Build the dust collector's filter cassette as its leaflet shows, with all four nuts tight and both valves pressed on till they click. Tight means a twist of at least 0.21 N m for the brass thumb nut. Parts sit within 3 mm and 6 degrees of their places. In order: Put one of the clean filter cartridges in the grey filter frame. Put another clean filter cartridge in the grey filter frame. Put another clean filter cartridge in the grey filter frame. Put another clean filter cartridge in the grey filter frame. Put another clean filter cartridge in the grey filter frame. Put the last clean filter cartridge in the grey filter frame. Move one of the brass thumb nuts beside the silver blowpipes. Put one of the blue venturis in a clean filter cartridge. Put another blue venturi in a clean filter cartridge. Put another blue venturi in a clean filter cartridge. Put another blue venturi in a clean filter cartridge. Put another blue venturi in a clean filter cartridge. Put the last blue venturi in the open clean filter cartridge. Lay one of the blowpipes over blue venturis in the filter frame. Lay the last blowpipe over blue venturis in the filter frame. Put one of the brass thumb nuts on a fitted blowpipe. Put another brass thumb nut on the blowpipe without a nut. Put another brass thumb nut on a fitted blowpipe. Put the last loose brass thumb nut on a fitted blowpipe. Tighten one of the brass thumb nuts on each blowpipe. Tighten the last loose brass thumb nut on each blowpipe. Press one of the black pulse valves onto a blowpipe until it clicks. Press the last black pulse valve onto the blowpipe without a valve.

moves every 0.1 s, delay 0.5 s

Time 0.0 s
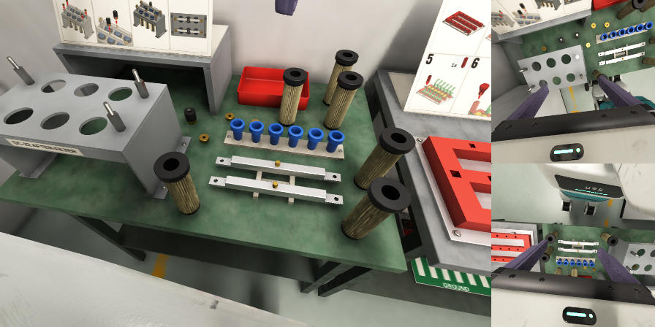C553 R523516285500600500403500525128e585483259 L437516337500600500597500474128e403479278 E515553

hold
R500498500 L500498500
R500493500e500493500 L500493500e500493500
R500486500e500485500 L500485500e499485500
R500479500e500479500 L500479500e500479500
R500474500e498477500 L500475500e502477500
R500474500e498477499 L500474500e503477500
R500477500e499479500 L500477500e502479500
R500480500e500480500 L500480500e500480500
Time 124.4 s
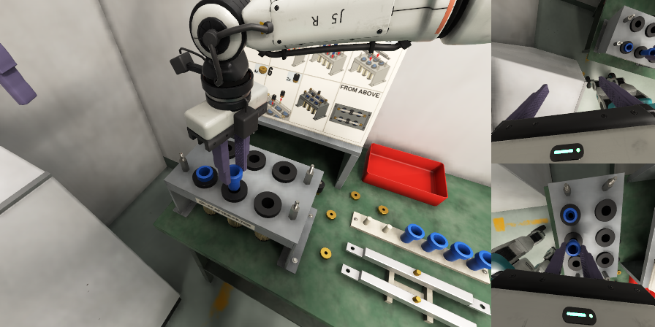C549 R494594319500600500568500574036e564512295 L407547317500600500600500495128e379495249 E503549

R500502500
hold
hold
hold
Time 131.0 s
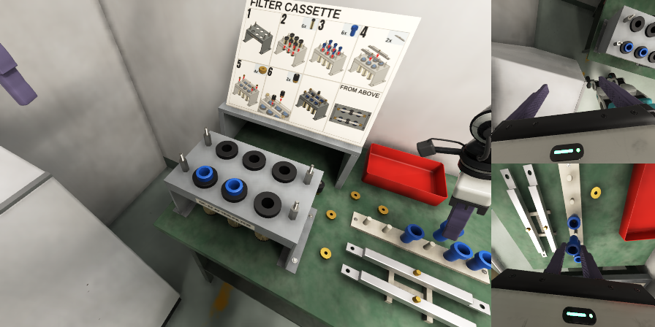C549 R613619302524595479567500574036e630531254 L407547317500600500600500495128e379495250 E503549

R451479503e475483526
R451479504
R451479504
R450480504
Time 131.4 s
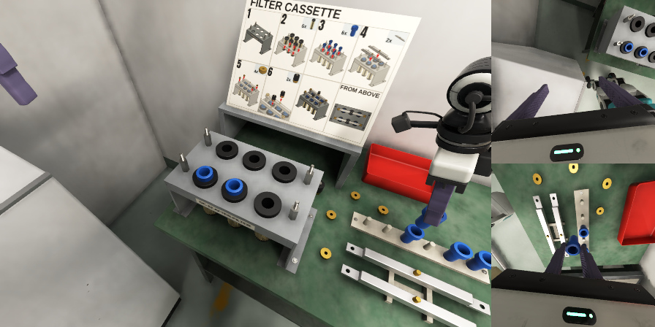C549 R594605304524595478567500574036e625526262 L407547317500600500600500495128e379495249 E503549

R450480504
R450481504
R450481504e460487519
R449483504e457487517
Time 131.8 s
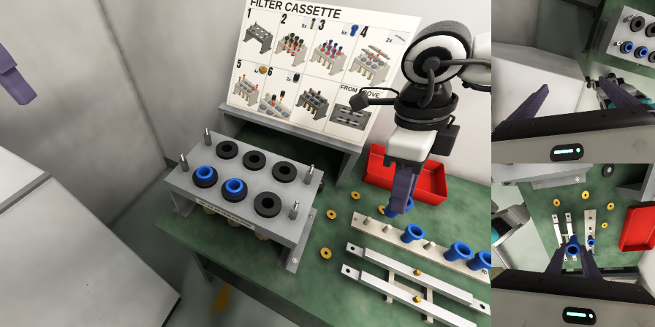C549 R572595305524595478567500574036e614519274 L407547317500600500600500495128e379495250 E503549

R449484504
R449486504
R449490504
R455499503
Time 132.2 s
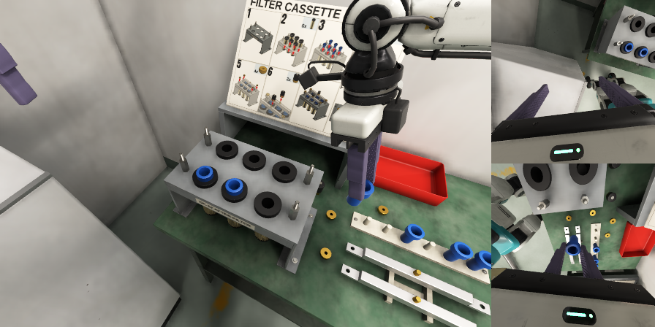C549 R550586307524594478567500574036e599514285 L407547317500600500600500495128e379495249 E503549

R463508503
R479514502
R493516501
R500516500
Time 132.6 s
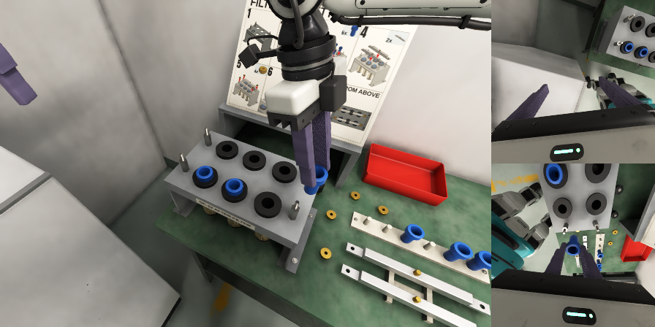C549 R528579309524594478567500574036e579510291 L407547317500600500600500495128e379495249 E503549

R500513500
R500507501500501500500
hold
hold
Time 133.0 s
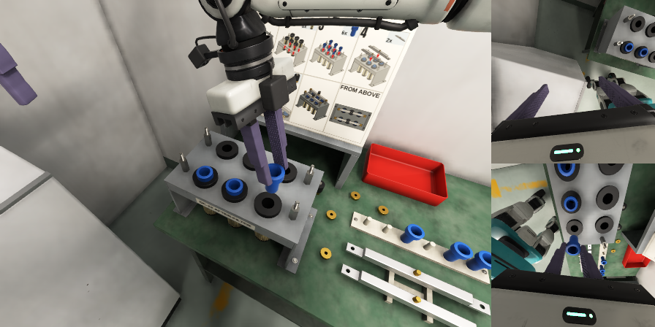C549 R512581310525594478567500574036e564512295 L407547317500600500600500495128e379495249 E503549

hold
hold
R500512500
R501524499
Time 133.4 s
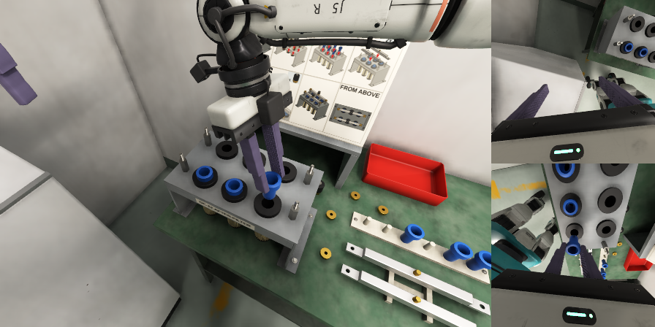C549 R512587310524595478568500574036e564515296 L407547317500600500600500495128e379495249 E503549

R501526499
R500522500
R500524500
R500525500500500500515
R500517500500500500513
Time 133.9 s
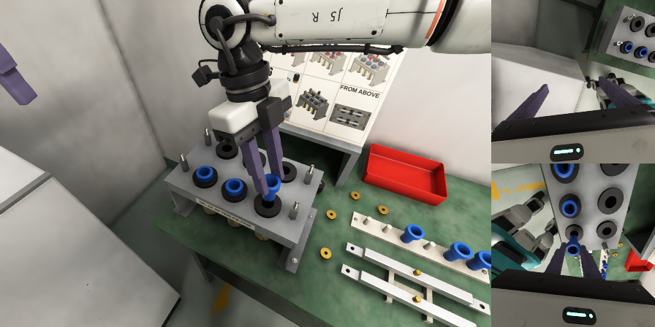C549 R512590310524595478568500573036e564516296 L407547317500600500600500495128e379495250 E503549

R500508500
hold
hold
R500500501
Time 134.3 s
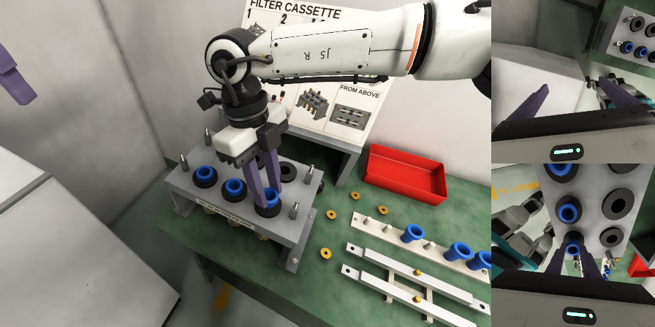C549 R512601310524594478568500574036e564521297 L407547317500600500600500495128e379495250 E503549

hold
hold
hold
hold
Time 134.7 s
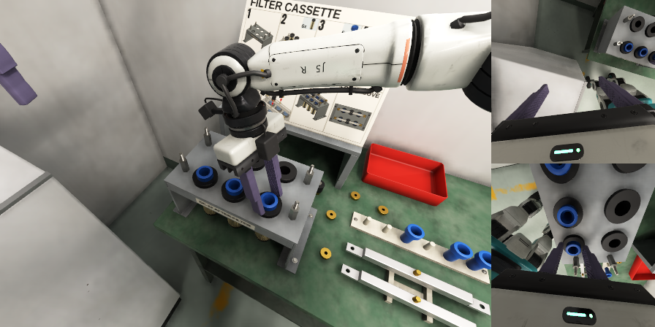C549 R512604310524594478568500574049e564524298 L407547317500600500600500495128e379495250 E503549

hold
R500500499
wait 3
R501485500e502488497
R504469500501500500500
R514463499501500501500
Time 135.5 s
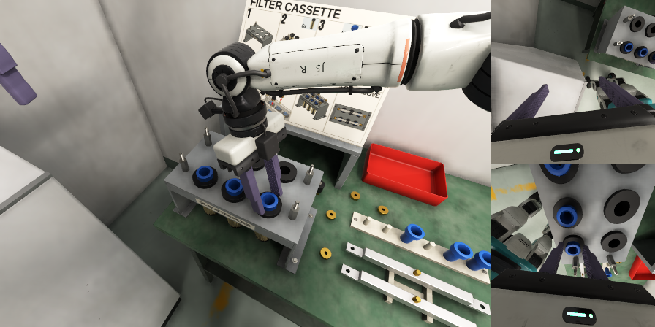C549 R512604310524594478568500574049e564524298 L407547317500600500600500495128e379495249 E503549

R528468499501500502507
R542482499501500502500
R550496499501500501500
R553506499501500501500
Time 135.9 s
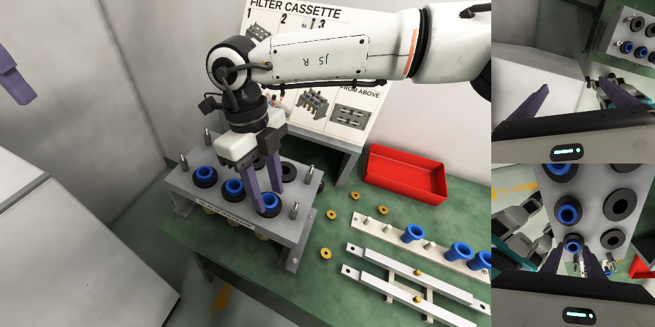C549 R512600310524595478568500573049e564522297 L407547317500600500600500495128e379495249 E503549

R553512499501500501500
R552516498501500501500
R551518498501500501500e542508477
R550519499501500501500e538509476
